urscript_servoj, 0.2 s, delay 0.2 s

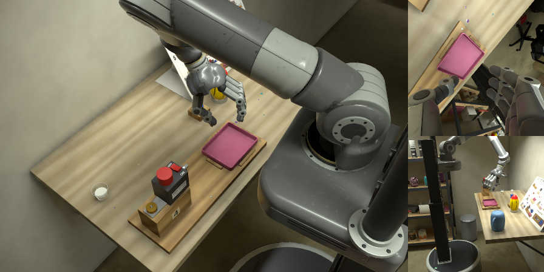R joints -22 58 -46 112 15 64 88, 399 -154 173, -47 -7 -88, -74 -50 44, 66, tips 0 -50 176, 30 37 178, 0 39 178, -30 38 178. Torso joints 984. Base. Camera 2 567 1056, 36 -53 -77, -85 -52 -3
servoj([-0.3832, 1.0186, -0.8030, 1.9625, 0.2677, 1.1202, 1.5298])
rq_move(144)
set_thumb([0.000, -0.050, 0.176])
set_index([0.030, 0.037, 0.178])
set_middle([0.000, 0.039, 0.178])
set_ring([-0.030, 0.038, 0.178])
set_torso([0.984])
set_base([0.000, 0.000, 0.0000])

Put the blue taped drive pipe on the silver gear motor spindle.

servoj([-0.3886, 1.1008, -0.7645, 1.7870, 0.0318, 1.3029, 1.4217])
rq_move(167)
set_thumb([0.000, -0.039, 0.175])
set_index([0.030, 0.032, 0.177])
set_middle([0.000, 0.033, 0.177])
set_ring([-0.030, 0.032, 0.177])
set_base([0.000, 0.000, -0.0002])
